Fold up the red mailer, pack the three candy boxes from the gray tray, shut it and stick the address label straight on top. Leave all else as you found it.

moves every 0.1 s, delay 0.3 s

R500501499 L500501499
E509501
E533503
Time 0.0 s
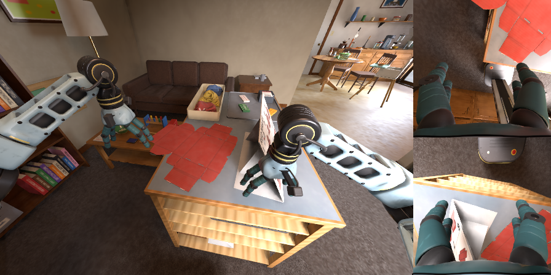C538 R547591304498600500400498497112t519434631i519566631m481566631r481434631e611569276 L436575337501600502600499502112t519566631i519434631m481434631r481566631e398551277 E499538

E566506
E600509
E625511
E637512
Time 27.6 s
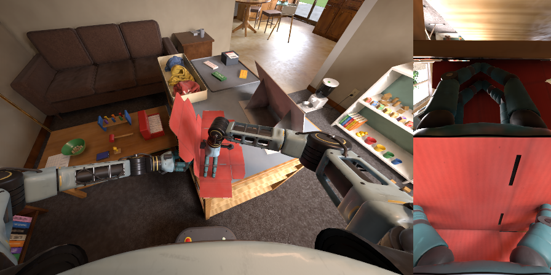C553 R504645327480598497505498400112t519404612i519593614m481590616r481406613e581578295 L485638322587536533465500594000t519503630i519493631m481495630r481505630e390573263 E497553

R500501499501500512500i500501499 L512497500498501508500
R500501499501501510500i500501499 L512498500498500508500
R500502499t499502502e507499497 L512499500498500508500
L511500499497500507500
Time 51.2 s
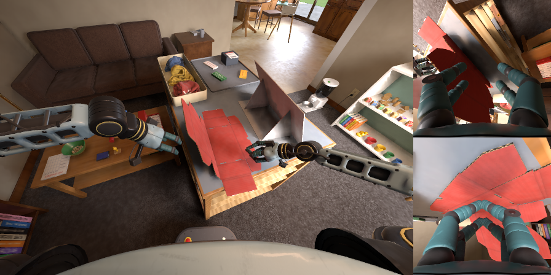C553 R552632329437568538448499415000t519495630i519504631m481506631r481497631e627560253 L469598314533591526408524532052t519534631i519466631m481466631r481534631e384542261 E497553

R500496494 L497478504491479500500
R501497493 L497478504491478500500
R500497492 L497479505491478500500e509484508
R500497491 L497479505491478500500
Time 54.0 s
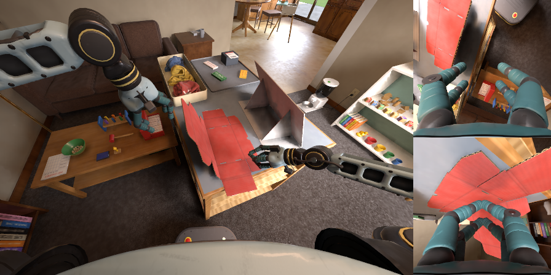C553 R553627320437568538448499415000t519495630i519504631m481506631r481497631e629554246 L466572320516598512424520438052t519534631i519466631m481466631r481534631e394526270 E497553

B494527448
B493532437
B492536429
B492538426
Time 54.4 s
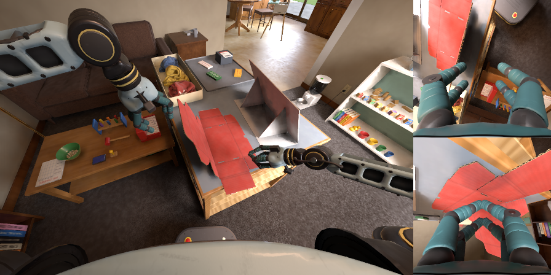C553 R552627320437568538448499415000t519495630i519504631m481506631r481497631e628554246 L466572320516598512424520438052t519534631i519466631m481466631r481534631e392526269 E497553

B492538426
B493535431
B493531439
B494525451
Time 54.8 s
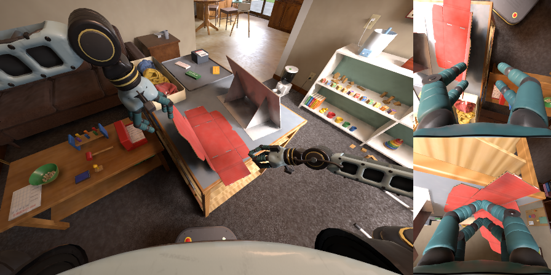C553 R553627320437568538448499415000t519495630i519504631m481506631r481497631e629554247 L466572320516598512424520438052t519534631i519466631m481466631r481534631e394526270 E497553

B496518465
B498509481
hold
hold
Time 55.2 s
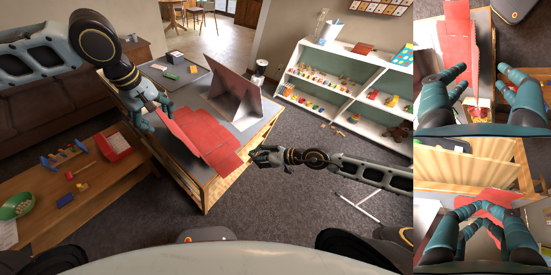C553 R553627320438568538448500415000t519495630i519504631m481506631r481497631e630554247 L466572320516598512424520438052t519534631i519466631m481466631r481534631e394526270 E497553

hold
hold
hold
hold
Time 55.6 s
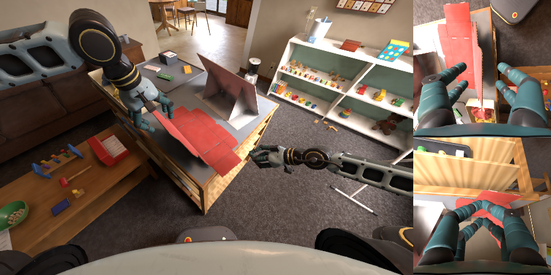C553 R553627320437568538448499415000t519495630i519504631m481506631r481497631e629554246 L466572320516598512424520438052t519534631i519466631m481466631r481534631e394526270 E497553

hold
hold
hold
hold
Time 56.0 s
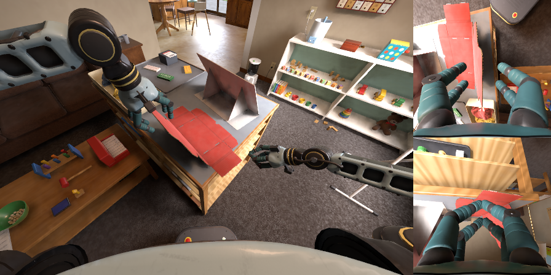C553 R553627320437568538448499415000t519495630i519504631m481506631r481497631e630554246 L466572320516598512424520438052t519534631i519466631m481466631r481534631e394526270 E497553

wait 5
Re500500499
Re500500499
Re500500499
R500503498501501501500e500500499 L500501499
R500510495503502503500e500500498 L500503499
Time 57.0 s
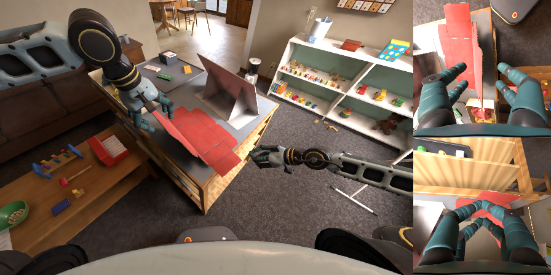C553 R553627320437568538448499415000t519495630i519504631m481506631r481497631e629554246 L466572320516598512424520438052t519534631i519466631m481466631r481534631e394526270 E497553

R500517492506504506500e500502497 L500506500
R499523488509505508500e499504498 L501509501
R499527486510506509500 L501510501
R500532484511508510500 L501511502
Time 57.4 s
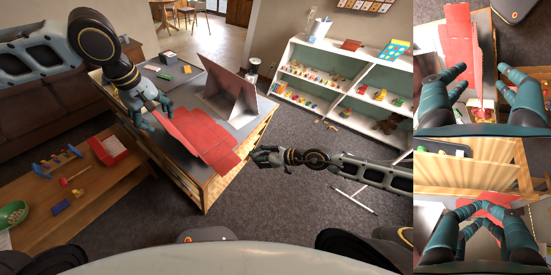C553 R553627320437567539447500415000t519495630i519504631m481506631r481497631e629554246 L466572320516598512424520438052t519534631i519466631m481466631r481534631e394526270 E497553

R500536481513509511500e498534484 L502512502e502501504
R498535478516509516500e492543473 L502512502
R495536473518508519500e483559452 L502513502e501492505
R493546465519510521500e473577431 L502515501
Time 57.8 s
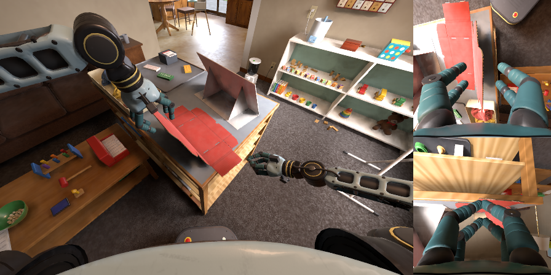C553 R552633316435558549441503419000t519495630i519504631m481506631r481497631e629555245 L467573321516598512424520438052t519534631i519466631m481466631r481534631e394527271 E497553

R495549459518513519500e462581419 L502516501
R495542461516514516500e454568423 L502514501
R485531468515512513500e447556439 L502514501
R473526475514511513500e438552449 L501514502
